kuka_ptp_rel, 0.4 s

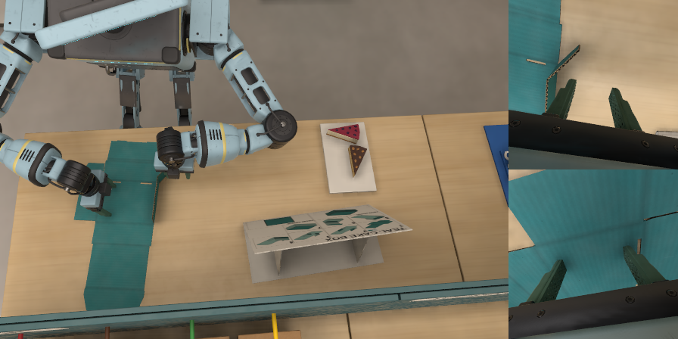R joints 104 30 -87 102 78 -76 -18, 488 -67 756, 0 21 -98, -100 1 0, 85. L joints 102 41 -74 123 79 -100 79, 420 153 825, 0 -1 -100, 1 100 -1, 50. Torso joints 336. Base. Camera 904 338 2090, -37 4 -93, -2 100 5

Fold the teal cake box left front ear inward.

R: GRIP(85.0)
L: PTP_REL {A1 -4.81, A2 0.86, A3 -2.87, A4 -0.14, A5 -6.25, A6 3.55, A7 -0.99}
